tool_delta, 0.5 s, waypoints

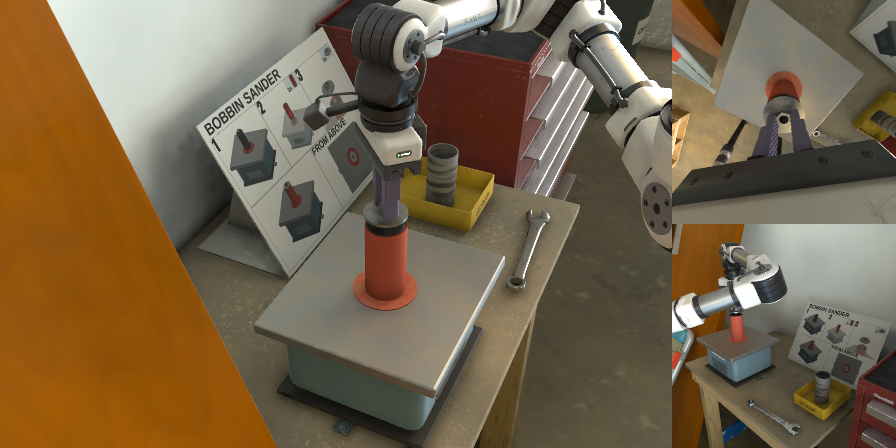R 48 580 795, 0 100 0, -29 0 96, 18. Base. Camera 877, -2 61 79, 100 3 0

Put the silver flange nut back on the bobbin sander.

R500500505500500500482 B500500500
